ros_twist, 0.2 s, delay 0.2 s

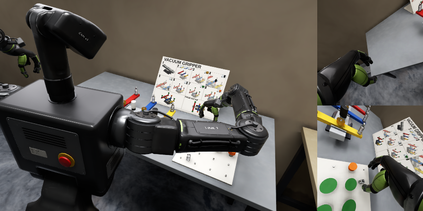R 503 -415 85, 0 0 -100, 62 79 0, 60, tips 15 9 124, 24 84 126, 6 86 126, -10 40 66, -21 39 60. L 329 420 266, 0 0 -100, -100 0 0, 42, tips 15 -19 124, 23 -76 125, 6 -76 125, -10 -40 66, -21 -39 59. Base. Camera -358 -343 660, 83 18 -53, 25 -97 6

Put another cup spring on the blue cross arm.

right_twist: {linear: {x: 0.001, y: -0.012, z: -0.039}, angular: {x: 0.00, y: 0.00, z: 0.00}}
right_gripper: {position: 0.039}
right_thumb: {thumb_x: 0.000, thumb_y: -0.011, thumb_z: -0.004}
right_index: {index_x: 0.000, index_y: 0.012, index_z: -0.005}
right_middle: {middle_x: 0.000, middle_y: 0.015, middle_z: -0.004}
right_ring: {ring_x: 0.000, ring_y: 0.000, ring_z: 0.000}
right_little: {little_x: 0.000, little_y: 0.000, little_z: 0.000}
left_twist: {linear: {x: 0.000, y: 0.000, z: 0.000}, angular: {x: 0.00, y: 0.00, z: 0.00}}
left_gripper: {position: 0.043}
left_thumb: {thumb_x: 0.000, thumb_y: 0.000, thumb_z: 0.000}
left_index: {index_x: 0.000, index_y: 0.000, index_z: 0.000}
left_middle: {middle_x: 0.000, middle_y: 0.000, middle_z: 0.000}
left_ring: {ring_x: 0.000, ring_y: 0.000, ring_z: 0.000}
left_little: {little_x: 0.000, little_y: 0.000, little_z: 0.000}
cmd_vel: {linear: {x: 0.000, y: 0.000}, angular: {z: 0.00}}
